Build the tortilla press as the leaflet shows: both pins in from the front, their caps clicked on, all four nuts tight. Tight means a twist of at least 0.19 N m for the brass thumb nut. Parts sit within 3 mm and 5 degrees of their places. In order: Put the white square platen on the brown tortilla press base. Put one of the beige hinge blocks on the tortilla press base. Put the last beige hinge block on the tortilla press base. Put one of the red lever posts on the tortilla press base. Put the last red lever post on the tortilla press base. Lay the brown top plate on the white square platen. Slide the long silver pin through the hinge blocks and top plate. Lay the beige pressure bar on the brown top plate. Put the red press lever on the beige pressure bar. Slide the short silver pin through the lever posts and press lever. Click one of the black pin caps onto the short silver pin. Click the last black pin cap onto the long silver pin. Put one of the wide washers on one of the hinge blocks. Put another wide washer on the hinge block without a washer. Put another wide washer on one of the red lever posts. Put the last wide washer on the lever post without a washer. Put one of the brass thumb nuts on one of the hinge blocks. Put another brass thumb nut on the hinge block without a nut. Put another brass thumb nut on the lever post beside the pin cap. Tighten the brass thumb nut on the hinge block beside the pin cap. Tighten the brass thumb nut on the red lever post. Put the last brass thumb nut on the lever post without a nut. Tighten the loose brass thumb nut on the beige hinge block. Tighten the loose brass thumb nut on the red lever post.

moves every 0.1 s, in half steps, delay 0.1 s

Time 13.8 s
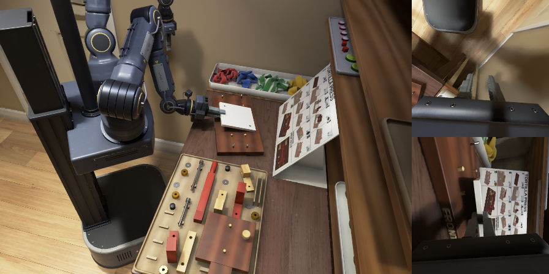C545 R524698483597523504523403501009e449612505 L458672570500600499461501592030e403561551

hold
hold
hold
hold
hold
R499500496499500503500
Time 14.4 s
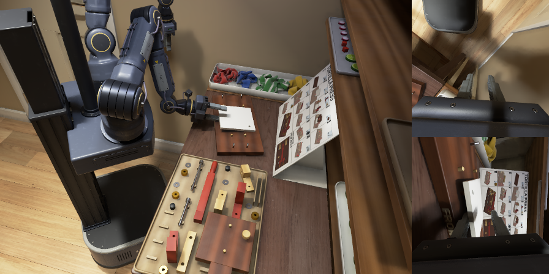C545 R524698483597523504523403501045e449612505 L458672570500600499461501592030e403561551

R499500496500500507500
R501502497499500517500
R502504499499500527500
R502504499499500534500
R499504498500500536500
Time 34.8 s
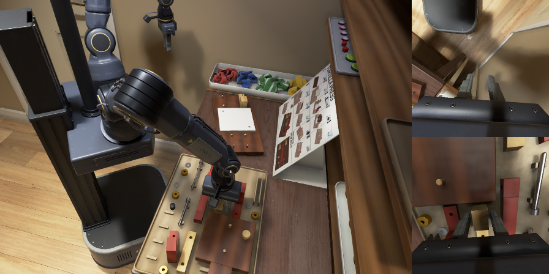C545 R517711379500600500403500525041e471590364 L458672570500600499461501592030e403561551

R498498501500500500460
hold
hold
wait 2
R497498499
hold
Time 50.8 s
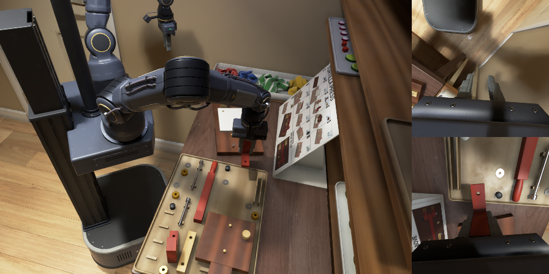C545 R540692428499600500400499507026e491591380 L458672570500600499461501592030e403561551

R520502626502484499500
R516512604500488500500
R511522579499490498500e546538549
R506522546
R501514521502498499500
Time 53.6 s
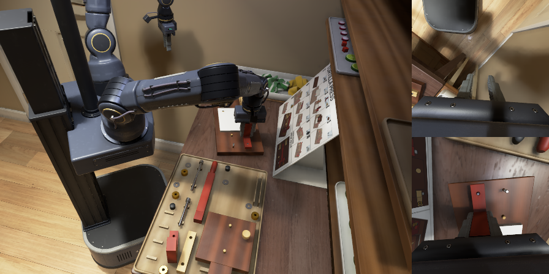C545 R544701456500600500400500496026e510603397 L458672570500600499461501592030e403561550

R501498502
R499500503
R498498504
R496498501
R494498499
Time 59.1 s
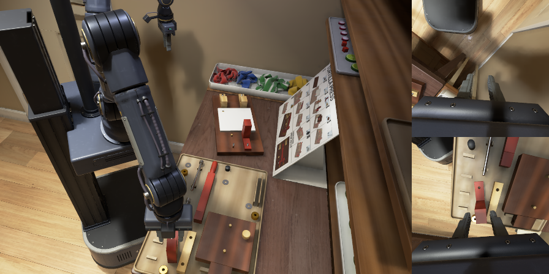C545 R482689341500600500600500502040e455569382 L458672570500600499461501592030e403561551

hold
R498504501
R500510500
R501518502
R501522502500498500500
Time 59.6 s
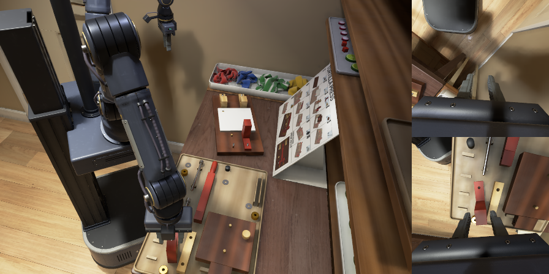C545 R482691341500600500600500502040e456570381 L458672570500600499461501592030e403561551

R499526503
R498526501
R498518501
R498510501497498499500
hold
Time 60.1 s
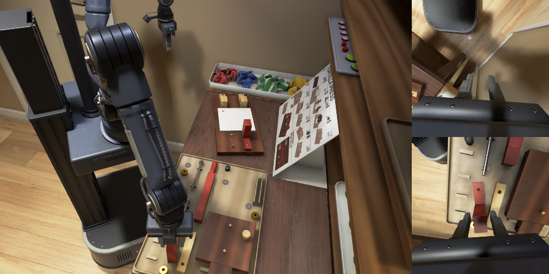C545 R482697341500600500600500503040e458573377 L458672570500600499461501592030e403561551

R498500501500500500500
hold
R499498498500500500460
hold
hold
hold
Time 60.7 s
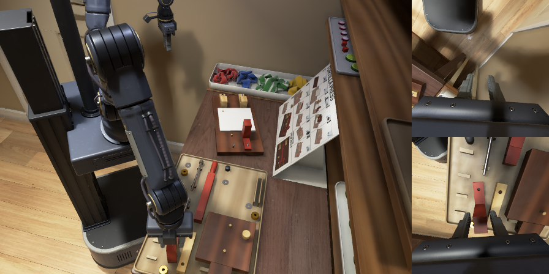C545 R482697341499600500600501504040e458573377 L458672570500600499461501592030e403561551

hold
hold
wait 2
R498490501
R499476503
R501446509500494500500
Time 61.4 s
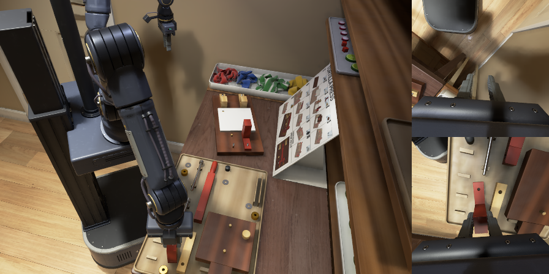C545 R482697341499600500600501504026e458573377 L458672570500600499461501592030e403561551

R507422522500484500500
R517410548500462500500
R530420576502440499500
R541446595502424499500
R547470608500414500500
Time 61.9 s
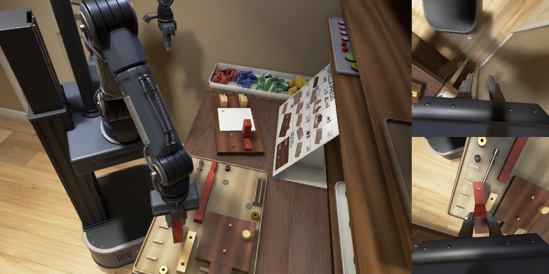C545 R486679350500600499596500529026e453563392 L458672570500600499461501592030e403561551

R548488614501410502500
R547496612501412502500
R546498614502412499500
R547500615502410499500
R545500616502410499500
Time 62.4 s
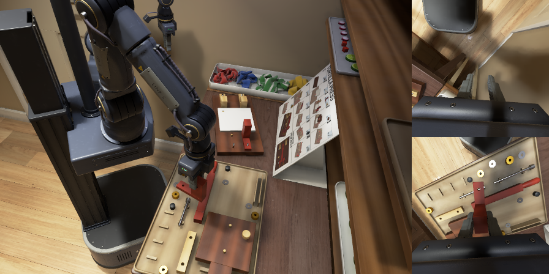C545 R499675379500600499546501589026e449559400 L458672570500600499461501592030e403561551

R544500615502410499500
R546500611502412499500
R546500611500412500500e551528454
R548500614500410500500e566536452
R548498614502410499500e581544459
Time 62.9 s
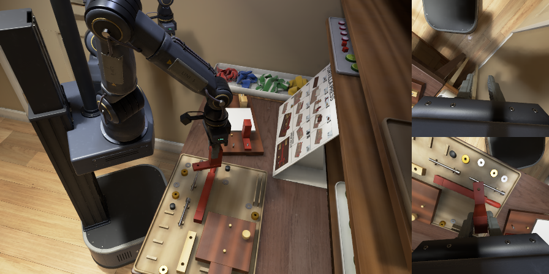C545 R511675409500600499466501594026e456563393 L458672570500600499461501592030e403561551

R548498617503408501500
R546498614502412499500
R548500617502410499500
R545506609502416499500
R538526595502426499500
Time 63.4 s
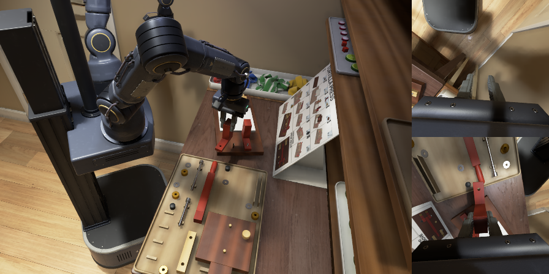C545 R524675440500600500408500539026e481576388 L458672570500600499461501592030e403561551

R528546572501444497500e584566526
R517546541501466497500
R507530514502486499500
R499514503
R497504499500500500500
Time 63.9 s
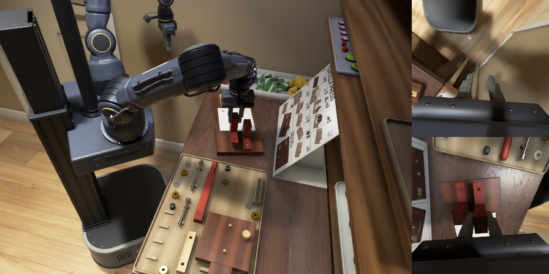C545 R531684456500600501400500496026e499590393 L458672570500600499461501592030e403561550

hold
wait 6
R499500498
hold
R496500498
hold
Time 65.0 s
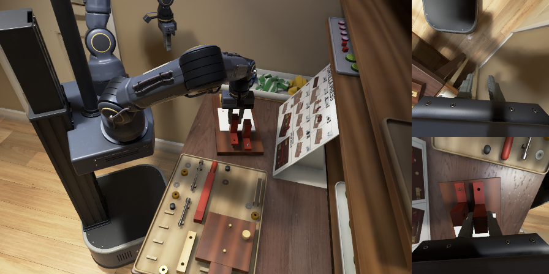C545 R531685456500600501400500496026e500590393 L458672570500600499461501592030e403561550

R497502499
R497504499
R497506499
R499508498
R499510498
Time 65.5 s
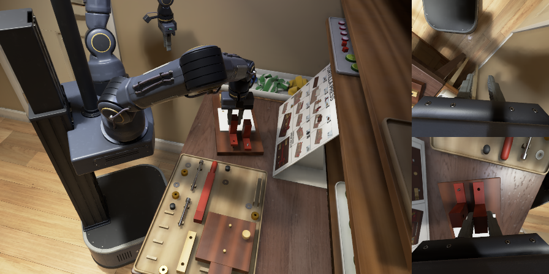C545 R531686455500600501400500496026e500591393 L458672570500600499461501592030e403561550

R497510499
R497510499
R498508501
R498504501
R498502501
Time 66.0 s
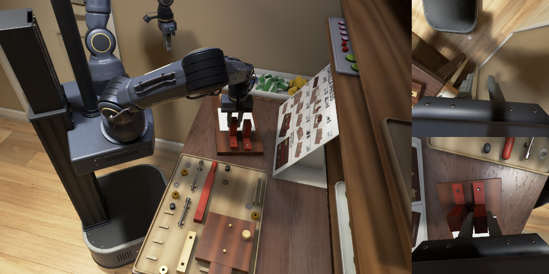C545 R531689455500600501400500496026e501592393 L458672570500600499461501592030e403561550

R497502499
hold
R499502498
R501502497
R502502499
hold
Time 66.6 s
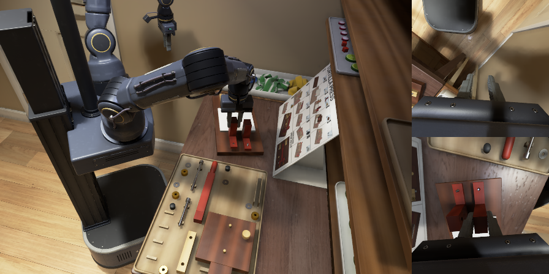C545 R531689455500600500400500495026e501592394 L458672570500600499461501592030e403561550

R499502503
R494500502
hold
R496498498
hold
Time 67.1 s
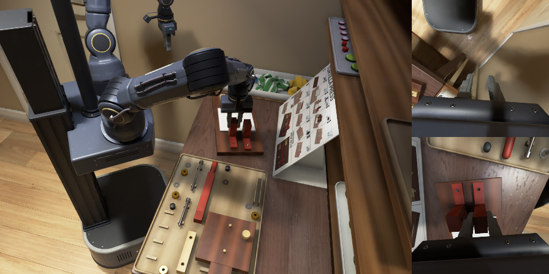C545 R531690456501600500400501495026e501592394 L458672570500600499461501592030e403561550

R499500498
R499504498
R499508498
R500510500
R498510501
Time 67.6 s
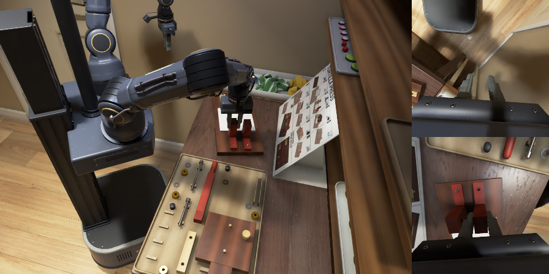C545 R531691455500600501400500495026e502593394 L458672570500600499461501592030e403561550

R498508501
hold
R499498498
hold
hold
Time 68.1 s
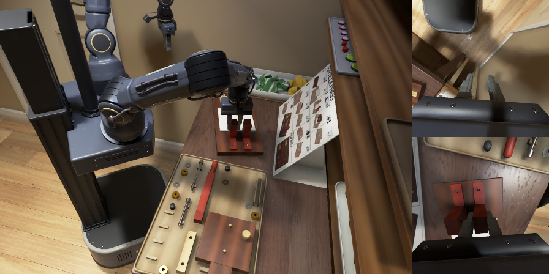C545 R531692455500600501400500496026e502594394 L458672570500600499461501592030e403561550

hold
hold
hold
R497498499500500500514
R497500499500500500513
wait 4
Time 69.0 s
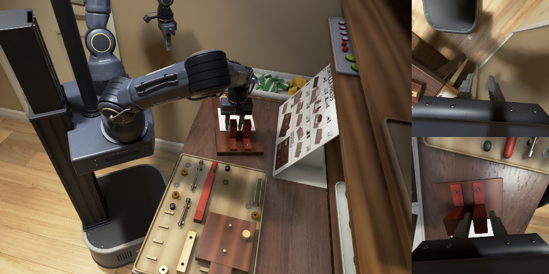C545 R531692455500600501400500495039e502593394 L458672570500600499461501592030e403561550

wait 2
R499486498
R499470498500500500540
R499452498500500500540
R499444498500500500540
R497458492500504500540
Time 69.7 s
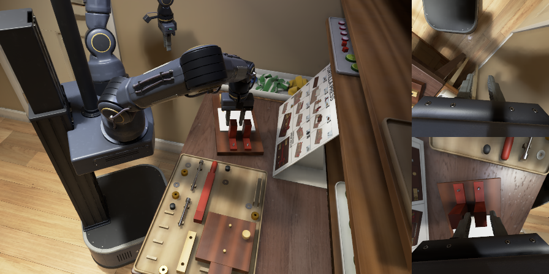C545 R531685455500600501400500496040e500591393 L458672570500600499461501592030e403561550

R497478481500510500540
R493494449500526500540
R490498416500542500526
R488498391500554500500e434468457
R487500375500560500500e426466460
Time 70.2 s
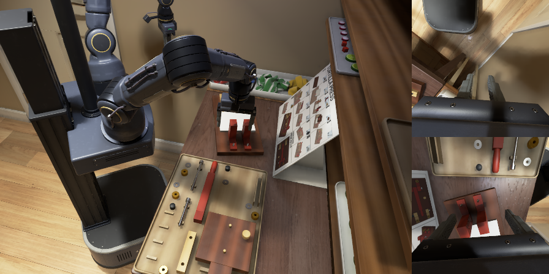C545 R530681442500600501402500518102e491584389 L458672570500600499461501592030e403561550

R486500366500566500500e423464469
R484500362500568500500e427466481
R484498367498566501500
R485498364498566501500
R488498365500568500500
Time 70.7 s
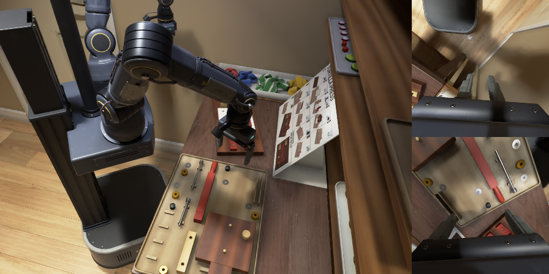C545 R526681408500600500428500570102e472575382 L458672570500600499461501592030e403561551

R486502366500568500500
R486512368498566501500
R487526370498564501500
R486552366500566500500e505538453
R487570370499564498500e513552444
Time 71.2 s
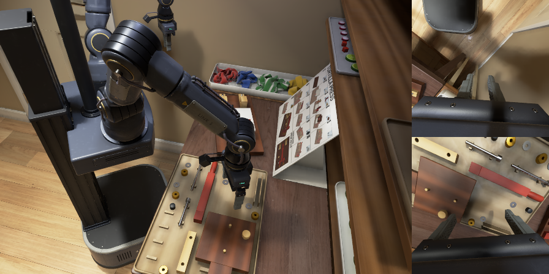C545 R523685373500600500482500598102e465574379 L458672570500600499461501592030e403561551

R487562385497556499500e513550451
R488540405497546499500
R491518439500532500500
R495504470500516500500
R497498488
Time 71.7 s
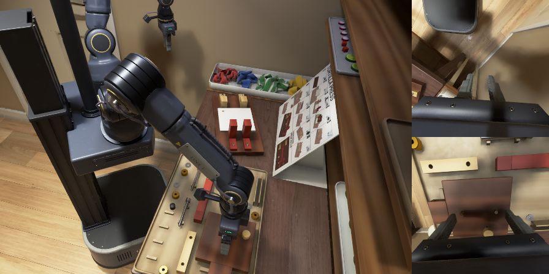C545 R521697349500600501523499597102e467584368 L458672570500600499461501592030e403561551

R498498497499502498500
hold
hold
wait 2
R499498503
hold
